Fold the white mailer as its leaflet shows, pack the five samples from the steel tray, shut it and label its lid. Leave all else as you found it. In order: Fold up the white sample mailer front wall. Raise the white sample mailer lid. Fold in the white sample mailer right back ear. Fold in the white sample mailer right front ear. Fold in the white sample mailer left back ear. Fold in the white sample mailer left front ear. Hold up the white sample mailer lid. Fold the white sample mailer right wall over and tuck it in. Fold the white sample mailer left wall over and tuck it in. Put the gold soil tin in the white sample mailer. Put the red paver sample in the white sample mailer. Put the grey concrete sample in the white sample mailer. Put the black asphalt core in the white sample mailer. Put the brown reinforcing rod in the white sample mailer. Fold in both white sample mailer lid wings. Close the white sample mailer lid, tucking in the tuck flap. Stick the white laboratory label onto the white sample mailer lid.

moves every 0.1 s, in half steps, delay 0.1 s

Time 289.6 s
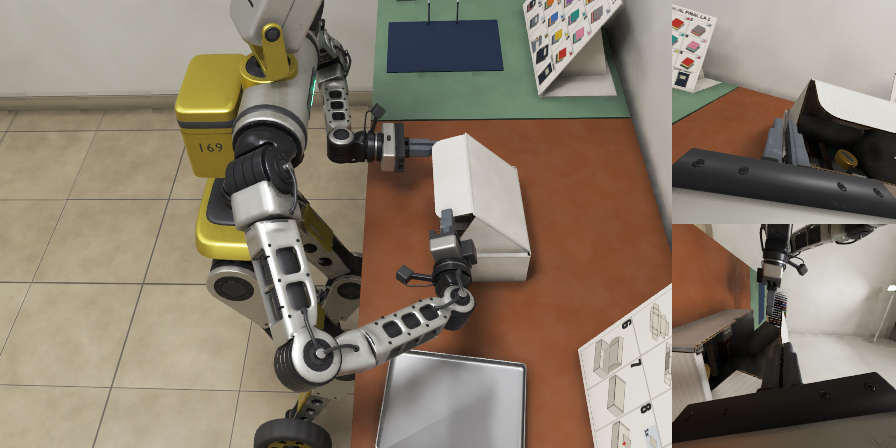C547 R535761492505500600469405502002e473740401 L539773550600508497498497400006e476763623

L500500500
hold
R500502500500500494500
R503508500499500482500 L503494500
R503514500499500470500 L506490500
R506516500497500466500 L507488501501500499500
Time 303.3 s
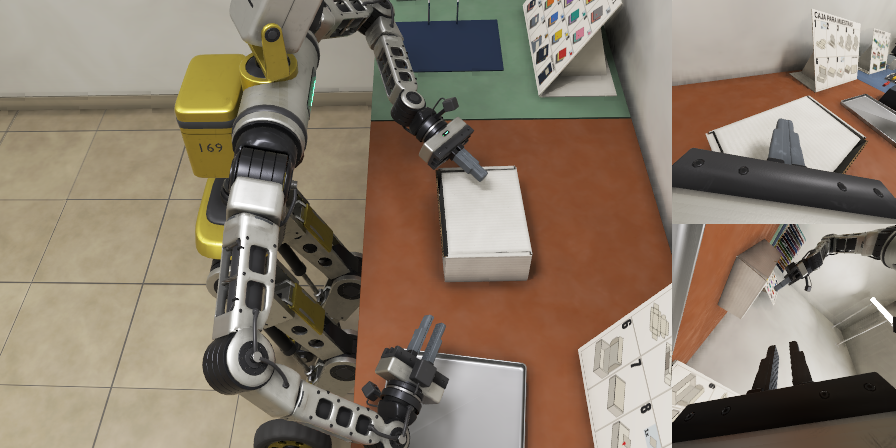C547 R524770435546481587426437525017e448728394 L557772524564536432426503432000e509730630

R486500466510510510500 L511498497508516506500e550410485
R482500456511514514500 L511498494511522509500e550398476
R475502443514518517500 L514496492514528511500e548392466
R473502436515518518500 L516496493518530513500e537404461
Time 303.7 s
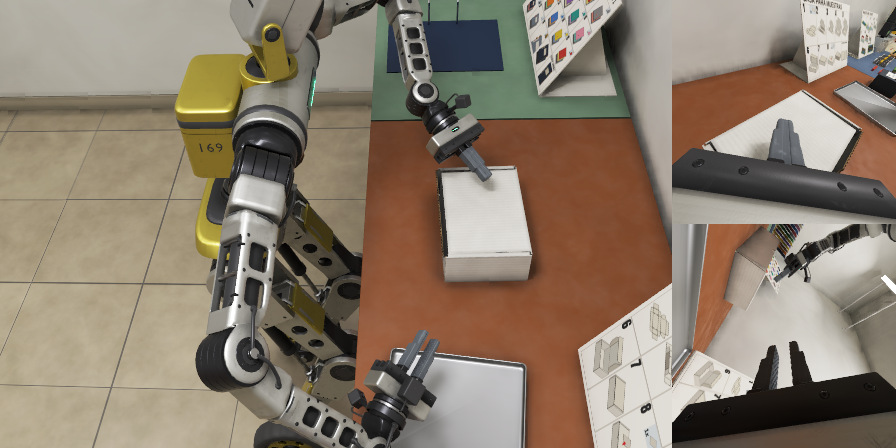C547 R520770426556479580435428526017e447723393 L559772524551544426417503444000e519709625

R473502433515520518507 L516496493518530513500e528420461
R475500435515520518500 L513496493518530513500e526430458
R473500436515520518500 L511496492520526511500
R471502436515520518500 L507498487525520509500
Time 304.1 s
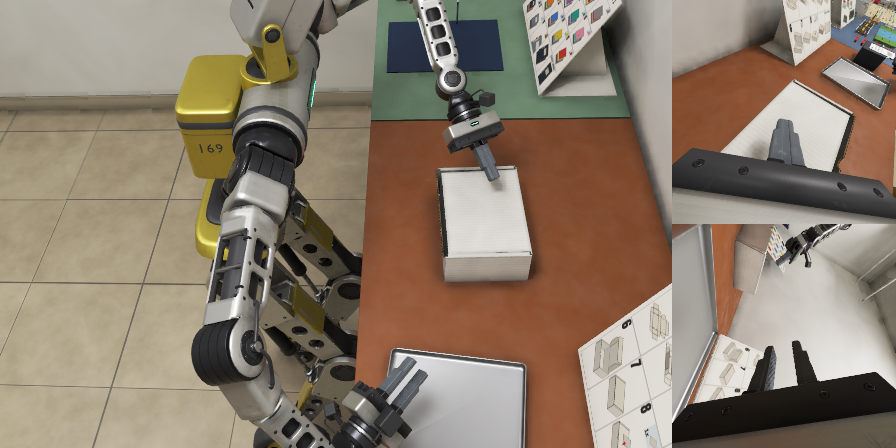C547 R513770410572480567452416526024e448716392 L563770522527560425406501466000e525694616

R472504435515520518500 L503502486532516507500
R475502435515520518500 L503500486535514504500
R473504436515520518500 L503502489535512504500e508434408
R473510436515520518500 L503502489535512504500e503456421
